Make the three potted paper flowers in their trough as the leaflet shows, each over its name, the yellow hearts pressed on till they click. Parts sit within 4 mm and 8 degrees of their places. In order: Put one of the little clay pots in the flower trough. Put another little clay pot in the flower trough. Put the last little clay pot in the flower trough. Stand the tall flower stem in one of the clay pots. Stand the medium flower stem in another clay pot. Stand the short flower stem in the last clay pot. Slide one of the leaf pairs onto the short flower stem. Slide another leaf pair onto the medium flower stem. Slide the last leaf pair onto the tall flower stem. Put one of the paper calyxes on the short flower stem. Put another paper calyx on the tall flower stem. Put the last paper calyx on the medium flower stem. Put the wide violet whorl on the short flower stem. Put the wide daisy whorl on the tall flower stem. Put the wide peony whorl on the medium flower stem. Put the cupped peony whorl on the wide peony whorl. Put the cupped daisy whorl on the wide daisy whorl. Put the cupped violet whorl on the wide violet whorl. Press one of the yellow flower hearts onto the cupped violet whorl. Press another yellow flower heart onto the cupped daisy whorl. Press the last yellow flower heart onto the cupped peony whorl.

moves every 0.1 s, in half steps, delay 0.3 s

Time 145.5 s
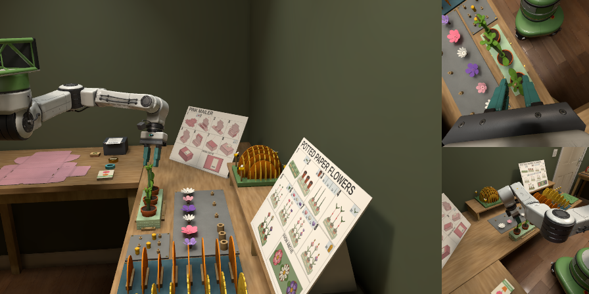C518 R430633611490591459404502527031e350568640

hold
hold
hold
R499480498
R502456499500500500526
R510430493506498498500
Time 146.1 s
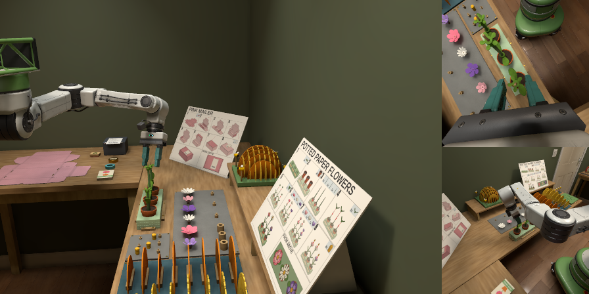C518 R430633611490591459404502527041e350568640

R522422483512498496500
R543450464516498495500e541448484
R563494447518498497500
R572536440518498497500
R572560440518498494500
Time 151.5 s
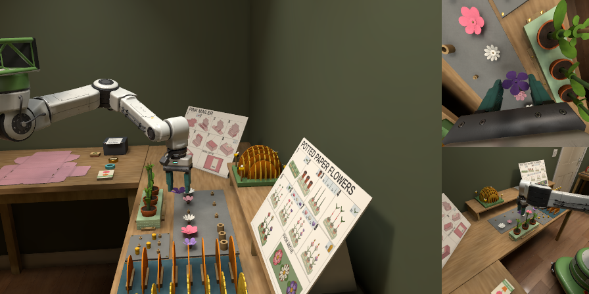C518 R458644579501600501403501523054e388561624

R441462482
R463492488
R482506493
R493506498
hold
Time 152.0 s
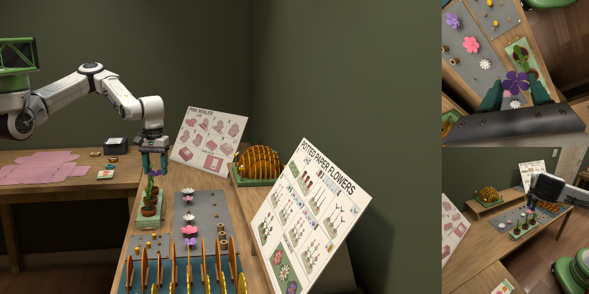C518 R440626573501600501403501523054e377548628

R500502500
hold
R500500500500498500500
hold
hold
R485510481
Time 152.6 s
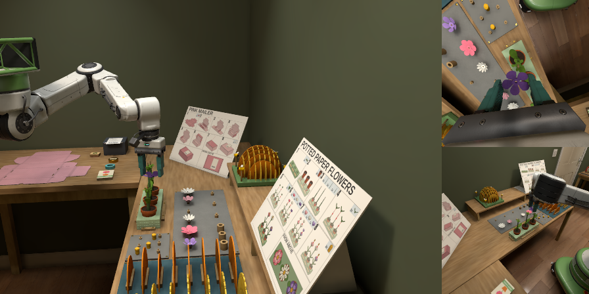C518 R438627572500600500403500523054e376548628

R472520466500502500500
R477522473
R490518490
R499516498
R500514500
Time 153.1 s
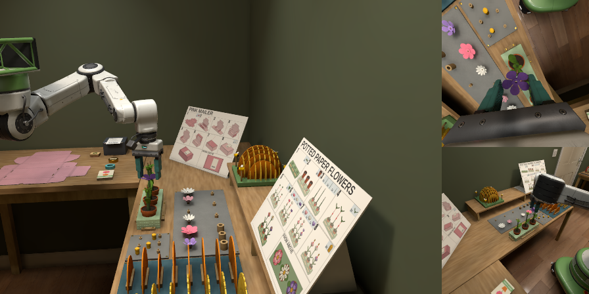C518 R435629568500600500402500522054e377549628

R500510500
hold
R500500500
hold
hold
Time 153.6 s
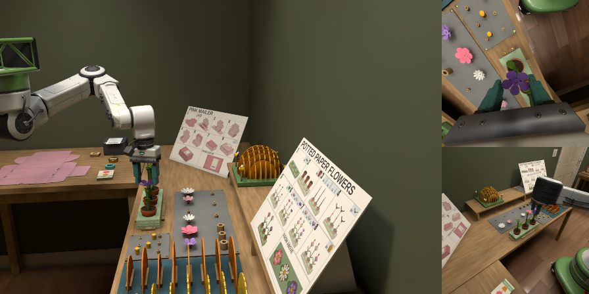C518 R434633567500600500403500522054e378551628

R500510500
R500518500
R500516500
R500508500500500500511
hold
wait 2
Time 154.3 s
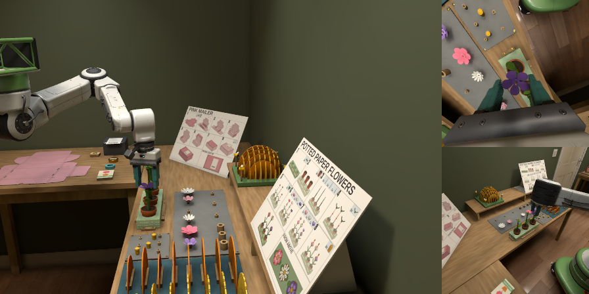C518 R434636567500600500403500523054e378553628

hold
hold
hold
hold
R500482500
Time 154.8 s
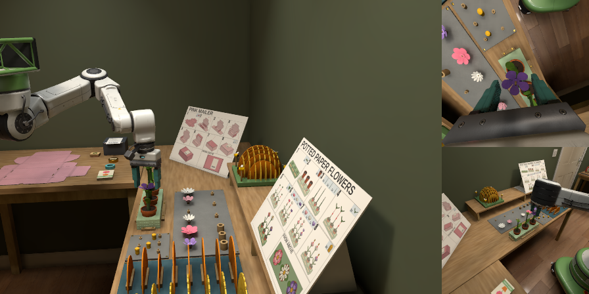C518 R434637567500600500403500523065e378553628

R503462500500500500503
R520442510500504500500
R538436524500508500500
R561458544500510500500
R576488560500512500500
R577518572500512500500
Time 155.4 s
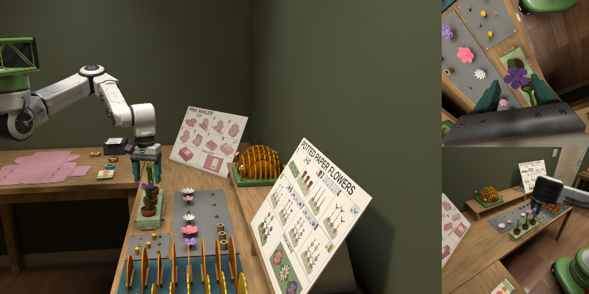C518 R435630568500600500403500523065e377549628

R569532578500512500500
R560542585500512500500
R554548587502512499500
R544554587502512499500
R535560589502512499500
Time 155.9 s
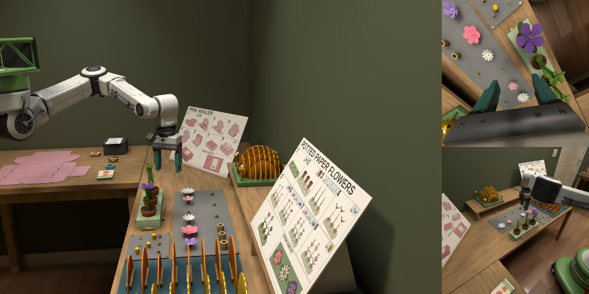C518 R452628584500600500406500533068e380552627

R526564591502512499500
R519566588502512499500
R510572583502512499500
R504576575500510500500
R500572553500508500500
